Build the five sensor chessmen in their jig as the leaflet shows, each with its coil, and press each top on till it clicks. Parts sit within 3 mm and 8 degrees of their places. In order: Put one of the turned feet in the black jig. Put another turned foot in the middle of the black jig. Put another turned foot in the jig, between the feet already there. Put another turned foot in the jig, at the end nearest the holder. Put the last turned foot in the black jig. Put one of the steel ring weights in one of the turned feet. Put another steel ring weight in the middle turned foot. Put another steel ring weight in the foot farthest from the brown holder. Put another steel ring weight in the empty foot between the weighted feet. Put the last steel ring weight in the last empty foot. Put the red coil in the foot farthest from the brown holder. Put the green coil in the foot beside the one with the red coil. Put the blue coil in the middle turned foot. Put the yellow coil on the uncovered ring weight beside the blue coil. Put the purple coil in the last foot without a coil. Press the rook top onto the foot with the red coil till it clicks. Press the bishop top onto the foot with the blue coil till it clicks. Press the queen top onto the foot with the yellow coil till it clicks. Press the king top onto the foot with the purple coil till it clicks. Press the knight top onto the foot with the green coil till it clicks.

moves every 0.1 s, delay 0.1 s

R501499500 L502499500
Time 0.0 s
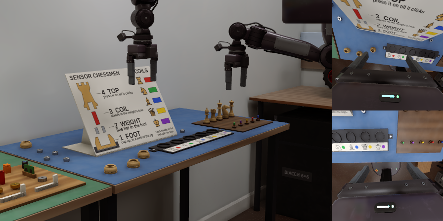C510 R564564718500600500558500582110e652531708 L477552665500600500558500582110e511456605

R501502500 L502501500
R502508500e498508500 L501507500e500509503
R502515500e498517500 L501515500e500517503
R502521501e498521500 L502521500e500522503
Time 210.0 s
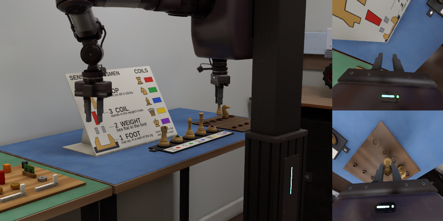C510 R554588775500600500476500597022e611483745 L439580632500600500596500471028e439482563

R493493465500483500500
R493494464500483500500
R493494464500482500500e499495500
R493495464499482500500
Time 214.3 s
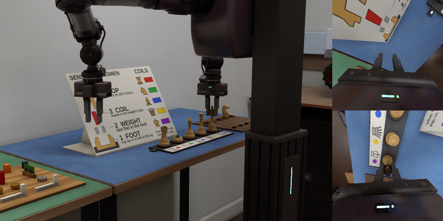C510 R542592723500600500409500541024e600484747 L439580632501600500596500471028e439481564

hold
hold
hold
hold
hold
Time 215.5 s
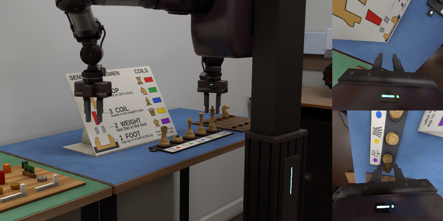C510 R542588723500600500409500541034e602482747 L439580632501600500596500471028e439481564

R503478506500504500500e508489498
R505486513500508500500e509492498
R508493520500512500500 Le499500503
R509498526500516500500
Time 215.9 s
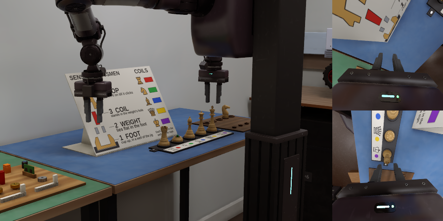C510 R543578726500600500412500547035e607478746 L439580631501600500596500471028e439480564

R510500528500517500500
R510500529500517500500e512498496
R510502528500518500500e508498497
R510502528500518500500
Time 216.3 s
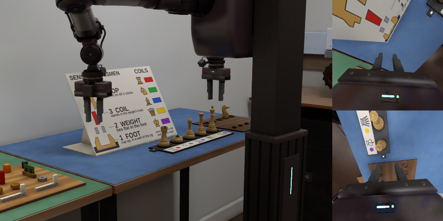C510 R547578738500600500426500568042e614479744 L439580632500600500596500471028e439481564

R509503529500518500500
R510503529500518500500
R510503528500517500500
R509503528501517500500
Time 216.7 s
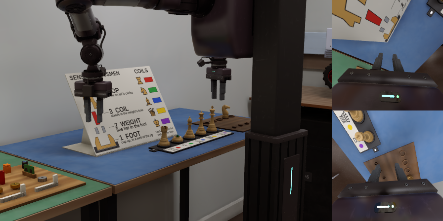C510 R551580751500600499448500586042e617479743 L439580632500600500596500471028e439481564

R509503528501518500500
R510503528500518500500
R510503528500517500500
R510503528500517500500
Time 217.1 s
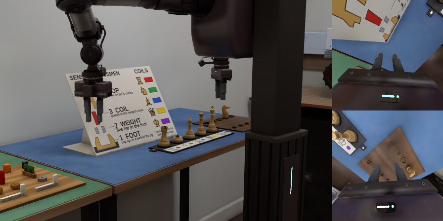C510 R555581764500600500474500596042e618480742 L439580632500600500596500471028e439481564

R510504528501518500500e493498503
R509504528501518500500
R508503529500517500500
R510505527500517500500
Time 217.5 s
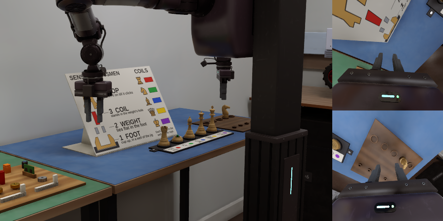C510 R559583778500600500501500600042e616480743 L439580632500600500596500471028e439481564

R509505525501516500500
R508505523501514500500
R506505518500511500500
R505506512500509500500
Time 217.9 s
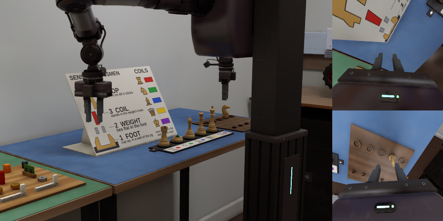C510 R563586789500600500525500597042e612482745 L439580632500600500596500471028e439481564

R502506506
R501506501
R501504499
hold
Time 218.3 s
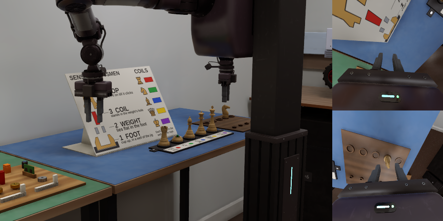C510 R564589793500600500533500594042e609484746 L439580632500600500596500471028e439481564

hold
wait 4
R500498498
hold
hold
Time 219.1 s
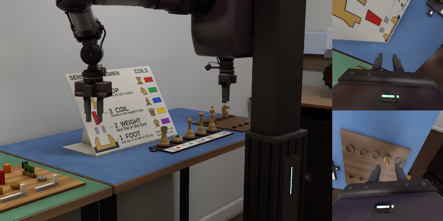C510 R564589793500600500533500594042e609484745 L439580632500600500596500471028e439481564

hold
R500509499
R500519499
R500527498
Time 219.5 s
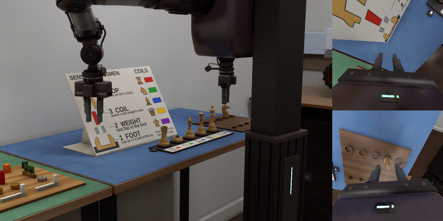C510 R564592793500600500533500594042e608485746 L439580632500600500596500471028e439481564

R500529499
R500525499
R501518499501500500460
R501509498501500500460
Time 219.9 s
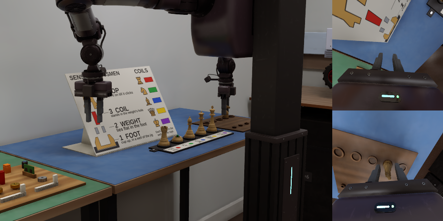C510 R563604793500600500533500595042e603491746 L439580632500600500596500471028e439481564

R501503499500500500460
hold
R500499499
R500499499500500500470
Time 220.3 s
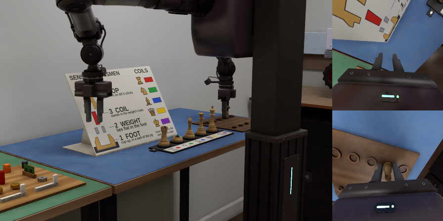C510 R563606793500600500533500595028e602492746 L439580632500600500596500471028e439481564

hold
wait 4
R500493499
R500487497e503492500
R497483491500498500500e505488500
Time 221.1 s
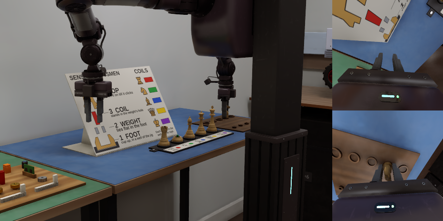C510 R563605793500600500533500595027e603492746 L439580632500600500596500471028e439481564

R492483482500496500500
R484484470500492500500
R478486461500489500500
R473488457500488500500
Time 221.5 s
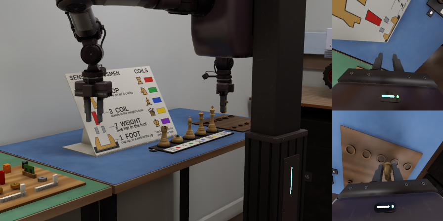C510 R559598785500600500526500597027e607487746 L439580632500600500596500471028e439481564

R471489456500488500500
R471491457500488500500e489495503
R470491458499488500500e483495504
R470491458499488500500e481499504
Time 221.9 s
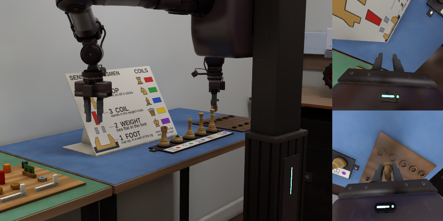C510 R547594766500600501507499600027e607485746 L439580632500600500596500471028e439481564

R470492457500488500500e478500504
R470492458500488500500e474499504
R470491458500488500500e469500503
R472492457500488500500e468500502
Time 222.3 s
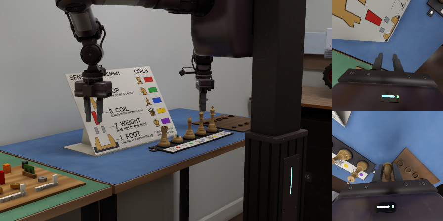C510 R533590747500600500489500599027e597484748 L439580632500600500596500471028e439481564

R473492456499488500500e467498501
R474491455499488500500
R475490455500488500500
R478492454500488501500
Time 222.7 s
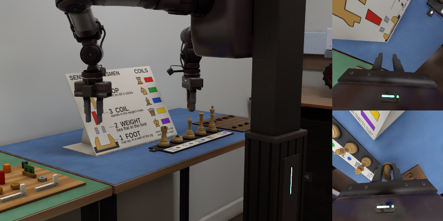C510 R520586728500600500470500596027e583484748 L439580631500600500596500471028e439481564

R481492453500488501500
R483492452500488500500e461500490
R486494450499487500500e460500487
R489498449499488500500e462504485
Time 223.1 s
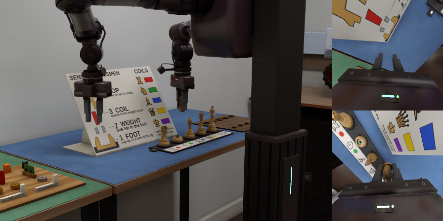C510 R511583707500600500453500588027e566484745 L439580631500600500596500471028e439481564

R493504450500489500500e462507482
R497513457500490500500e468513482
R500520466500492500500e476517484
R501522479e485517488
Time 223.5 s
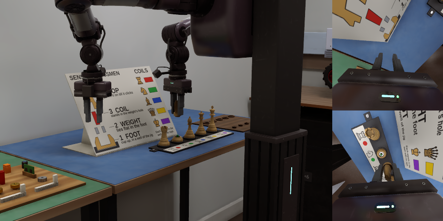C510 R507585685500600500438500579027e550488737 L439580631501600500596500471028e439481564

R501521491500498501500e493514493
R502516498e498509497
R502509500
R501504500
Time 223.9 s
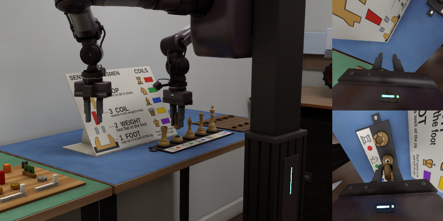C510 R507594679500600500435500576027e546494733 L439580631501600500596500471028e439481564

hold
hold
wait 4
R502499501
hold
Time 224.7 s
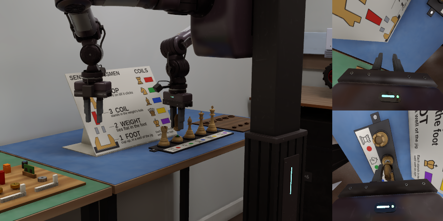C510 R507595679500600500435500576027e546494733 L439580631501600500596500471028e439481564

hold
hold
R501506500
R502511500
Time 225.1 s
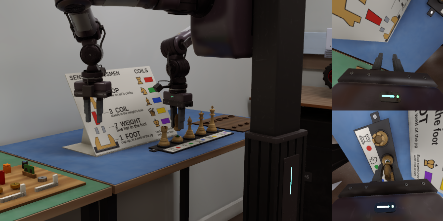C510 R507596680500600500435500576027e546494733 L439580631501600500596500471028e439481564

R502511499
R501508500
R501506500
R501506500
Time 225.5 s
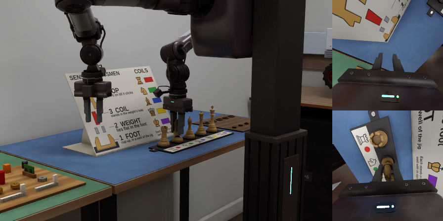C510 R507600680500600500435500576027e546497733 L439580631501600500596500471028e439481564

R501504500
R501502500
hold
hold
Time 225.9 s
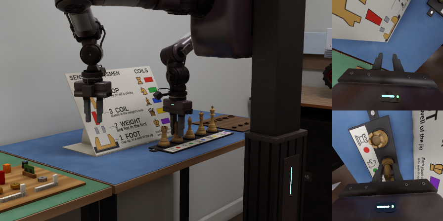C510 R507602680500600500435500576027e546498732 L439580631501600500596500471028e439481564

R501502500
R501504500
R502505500
R502506500
R502507500
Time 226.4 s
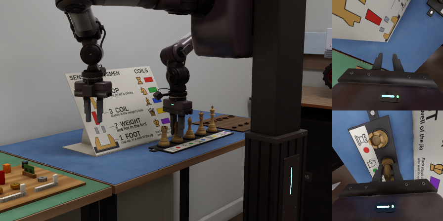C510 R507602680500600500435500576027e546498732 L439580631500600500596500471028e439481564

R502508500
hold
hold
R502503500500500500513
R502500500
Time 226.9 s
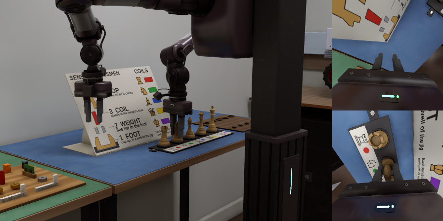C510 R507602679500600500435500576027e546499732 L439580631500600500596500471028e439481564

R502499500
hold
hold
hold
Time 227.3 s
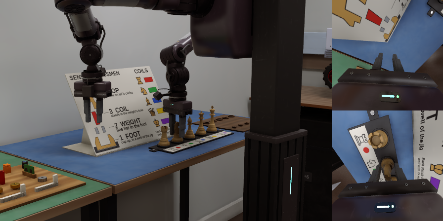C510 R507602680500600500435500576040e546499732 L439580631501600500596500471028e439481564

hold
R501500500
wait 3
R501493500
R501487500
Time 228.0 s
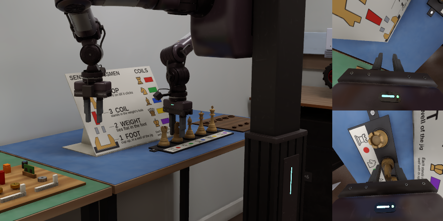C510 R507602680500600500435500576040e546499732 L439580631501600500596500471028e439481564

R501480500
R502475500e499483503
R502473500
R503473500
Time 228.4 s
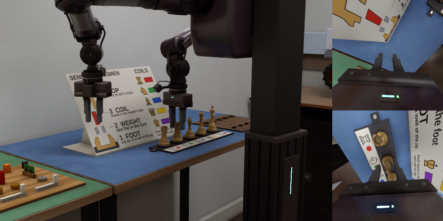C510 R507594680500600500435500576040e546494733 L439580631501600500596500471028e439481564

R508472501e504482505
R514472503e506472507
R524471504e513471510 Le499501502
R531469506e520471511
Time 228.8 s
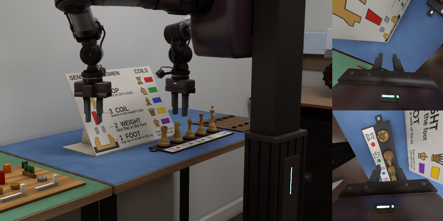C510 R510582680500600500435500576040e548484736 L439580631501600500596500471028e439481564

R533471506e521468509 Le498499503
R532475505e522474508
R527479505
R521484504
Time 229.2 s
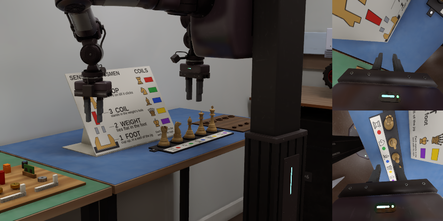C510 R523569683499600500435499576040e558471741 L439580632500600500596500471028e439481564

R514489502
R509494501
hold
R502499500
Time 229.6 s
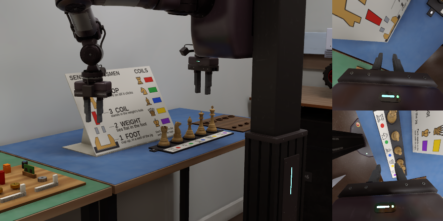C510 R530564684500600500435500576040e564468743 L439580631501600500596500471028e439481564

hold
hold
hold
hold
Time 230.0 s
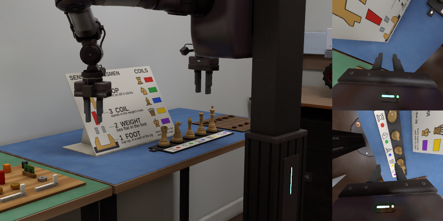C510 R530564684500600500435500576040e564468743 L439580631501600500596500471028e439481564

hold
hold
hold
hold
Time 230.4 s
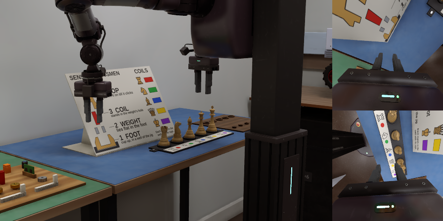C510 R530564684500600500435500576040e564468743 L439580631501600500596500471028e439481564

done
